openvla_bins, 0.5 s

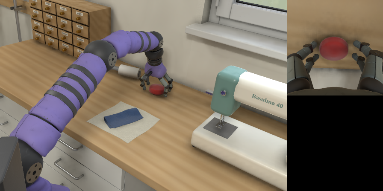R 58 -33 1337, 8 70 70, -87 -29 39, 88, tips 18 -52 147, 18 52 147, -18 53 147, -18 -53 147. Camera 645, 7 -87 -49

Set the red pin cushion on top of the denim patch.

132 128 129 128 129 128 125 128 134 128 128 120 128 128 118 128 128 136 128
